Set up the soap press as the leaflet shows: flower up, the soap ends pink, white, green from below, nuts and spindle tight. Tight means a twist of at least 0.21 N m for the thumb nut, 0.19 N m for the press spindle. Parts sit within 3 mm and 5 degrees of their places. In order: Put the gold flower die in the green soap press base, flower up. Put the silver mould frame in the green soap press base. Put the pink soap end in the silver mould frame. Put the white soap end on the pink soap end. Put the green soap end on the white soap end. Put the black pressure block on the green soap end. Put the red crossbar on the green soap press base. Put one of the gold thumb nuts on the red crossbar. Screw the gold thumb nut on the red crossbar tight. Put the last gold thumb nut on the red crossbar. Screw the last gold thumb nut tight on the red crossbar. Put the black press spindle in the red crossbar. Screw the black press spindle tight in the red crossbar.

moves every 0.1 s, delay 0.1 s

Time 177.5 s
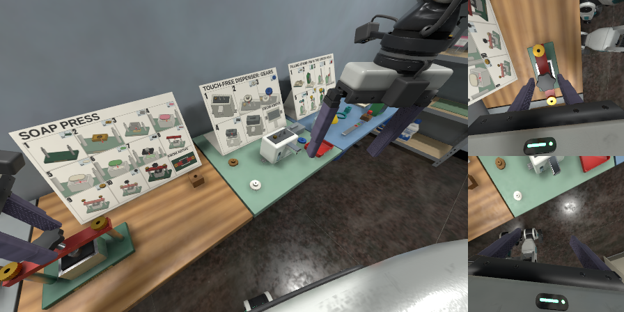C545 R560565315501600500600499504128e621503272 L407593275501600501569500428059e367539213

L500500500500450500500
L500500500500450500500
L500500500500450500500
L501500500500449500500
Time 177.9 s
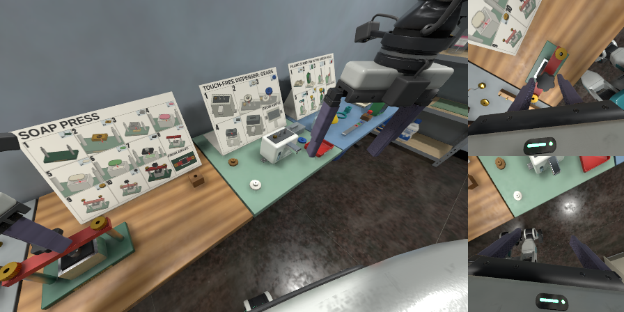C545 R560564315501600500600499504128e621503272 L407592276500600501600500496059e367538212

L501500500500449500500
L500500500500450499500
L500500500500450499500e501496500
L500500500500449500500
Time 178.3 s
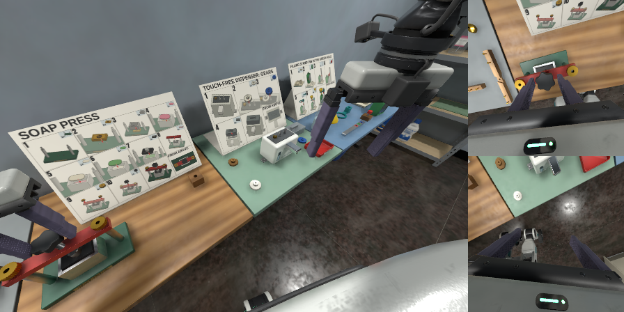C545 R560564315501600500600499504128e621503272 L407593277500600501574500567059e367538213

L500500500500449500500
L500500500500450500500
L500500500500451500500
L500500500500460500500
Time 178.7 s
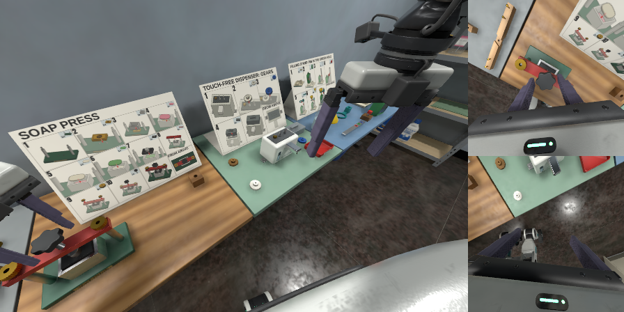C545 R560564315501600500600499504128e621503272 L406593278499600500507500600059e367538213

L499500500500471500500
L499500500500484500500
hold
hold
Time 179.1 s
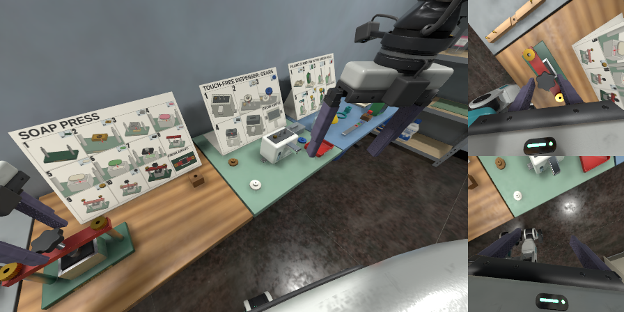C545 R560564315501600500600499504128e621503272 L405593278499600500479500598059e367538213

L500500500500501500460
L500500500500500500460
L500500500500500500460
hold
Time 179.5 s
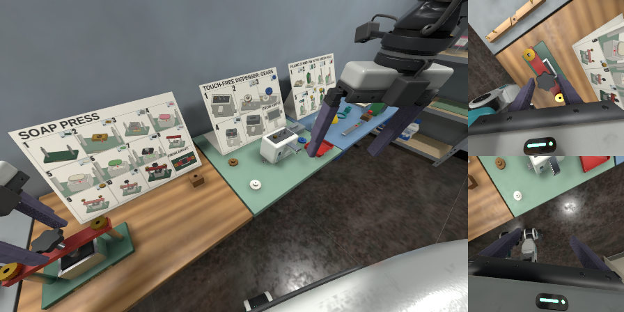C545 R560564315501600500600499504128e621503272 L405593278499600500479500598044e367538213

L500500500500500500490
L500500500500500500490
L500500500500504500490
L500500500500522500500e500496498
L500500500500541500500
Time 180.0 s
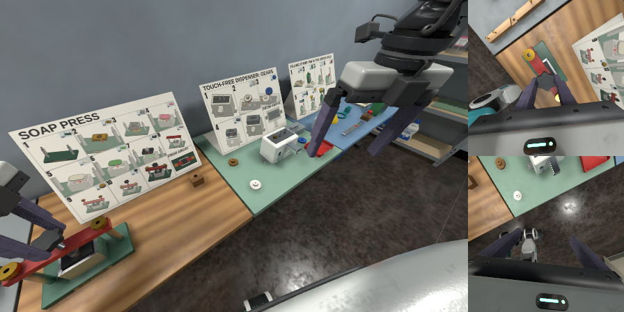C545 R560564315501600500600499504128e621503272 L406592278499600500486500599044e367537213

L500500500500549500500
L500500501500550500500
L500500501500550500500
L500500501500551500500
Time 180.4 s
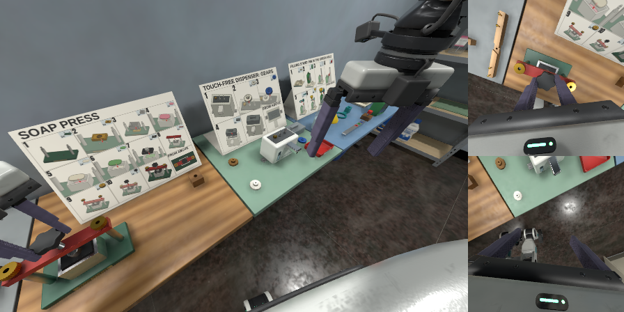C545 R560564315501600500600499504128e621503272 L407592278499600501556500583044e367538213

L500500501500551500500
L501500501500550500500
L501500501500550500500e501497501
L501500501500551500500
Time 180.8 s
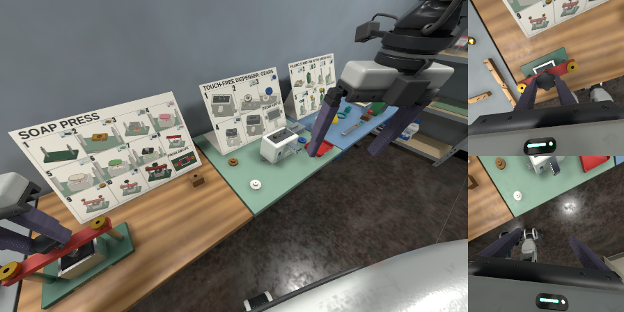C545 R560564316501600500600499504128e621503272 L407593276500600501598500520044e367538212

L501500501500551500500
L501500501500551500500
L502500501500551500500
L502500501500551500500
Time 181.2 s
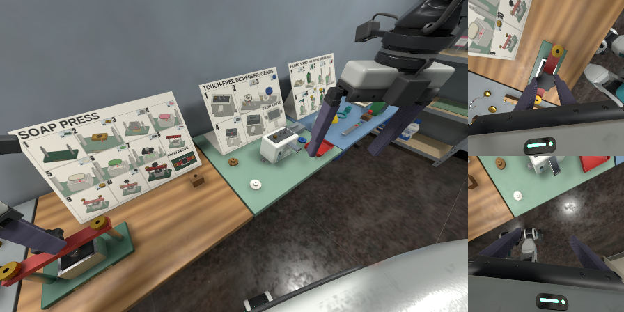C545 R560564315501600500600499504128e621503272 L407592275501600501584500445044e367539212

L502501501500551500500
L502501501500551500500e501497502
L502501501500551500500
L502501501500551500500
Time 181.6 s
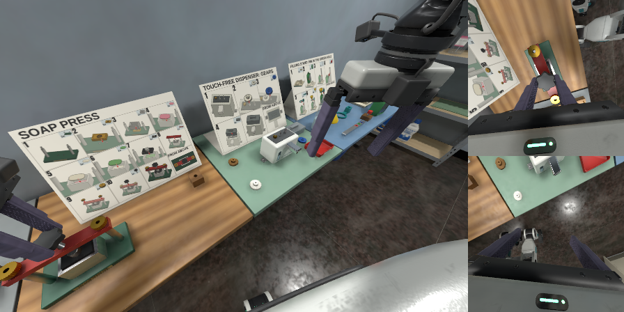C545 R560564316501600500600499504128e621503272 L406593275501600500522500402044e367539213

L502500500500551500500
L502500500500550500500
L502500500500550500500
L502500500500551500500
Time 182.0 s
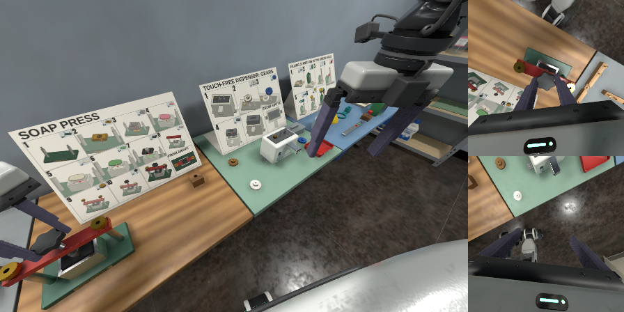C545 R560564315501600500600499504128e621503272 L404593275501600499448500415044e367540213

L502500500500551500500
L502500500500551500500e501499500
L502500499500551500500
L501500499500549500500
